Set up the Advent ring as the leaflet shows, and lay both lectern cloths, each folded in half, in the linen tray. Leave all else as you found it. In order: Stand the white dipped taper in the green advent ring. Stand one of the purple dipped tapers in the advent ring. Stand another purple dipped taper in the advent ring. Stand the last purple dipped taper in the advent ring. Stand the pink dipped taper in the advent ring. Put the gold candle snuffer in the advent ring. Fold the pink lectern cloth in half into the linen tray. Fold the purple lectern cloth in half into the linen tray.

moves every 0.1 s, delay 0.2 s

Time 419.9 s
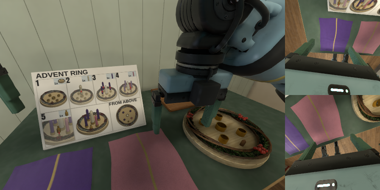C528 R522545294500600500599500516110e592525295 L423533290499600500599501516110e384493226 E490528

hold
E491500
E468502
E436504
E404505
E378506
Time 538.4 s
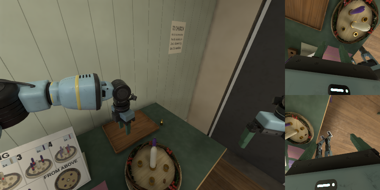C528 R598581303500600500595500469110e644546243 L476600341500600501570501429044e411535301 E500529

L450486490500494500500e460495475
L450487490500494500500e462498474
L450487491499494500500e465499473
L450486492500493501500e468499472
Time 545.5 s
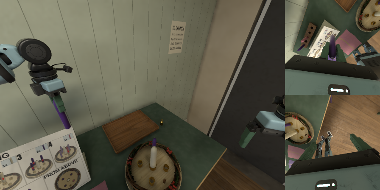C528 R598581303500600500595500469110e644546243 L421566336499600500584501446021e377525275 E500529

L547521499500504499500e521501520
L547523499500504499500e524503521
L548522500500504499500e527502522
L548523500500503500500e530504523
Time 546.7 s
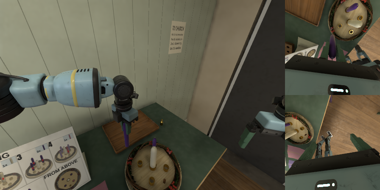C528 R598581303500600500595500469110e644546243 L484596335499600500574501432021e416531302 E500529

L517546499e518524507
L506546500e509524504
L500537499
L500520500
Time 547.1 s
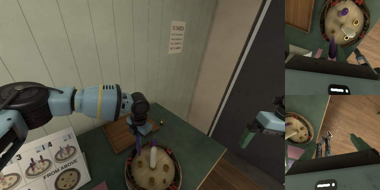C528 R598580303500600500595500469110e644546243 L497614334499600501572501430021e428540306 E500529

L500514500
L500513500
L500509500
hold
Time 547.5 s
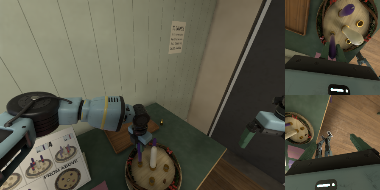C528 R598581303500600500595500469110e644546243 L497626334499600501572501430021e429547307 E500529

hold
hold
L499500500
L499501500
L499503500
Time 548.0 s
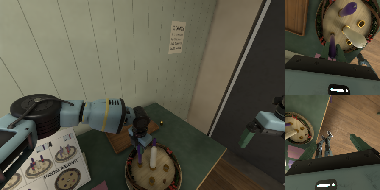C528 R598581303500600500595500469110e644546243 L497628334499600501572501430021e430548307 E500529

L499505500
L500505500
L500505500
L500505500
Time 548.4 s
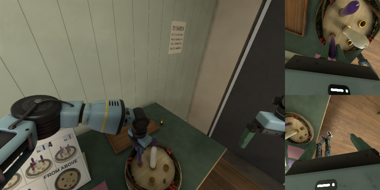C528 R598581303500600500595500469110e644546243 L497630334499600501572501430021e429549307 E500529

L500505500
L500505500
L499506500
L499505500
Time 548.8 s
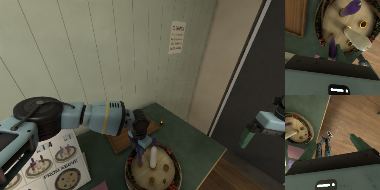C528 R598581303500600500595500469110e644546243 L497632334500600501572501430021e430550307 E500529

L499505500
L499505500
L499505500
L499505500
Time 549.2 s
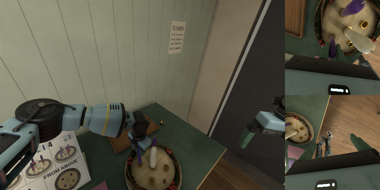C528 R598581303500600500595500469110e644546243 L497634334500600501572501430021e430552307 E500529

L499505500
L499505500
L499506500e504500501
L499506500
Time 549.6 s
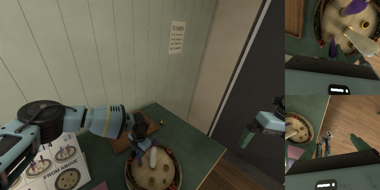C528 R598581303500600500595500469110e644546243 L497636334500600501572501430021e430553307 E500529

L500500500500500500500
hold
hold
hold
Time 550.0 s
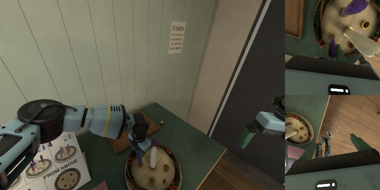C528 R598581303500600500595500469110e644546243 L497636334500600501572501430021e430552307 E500529

hold
hold
L499500500500500501523
hold
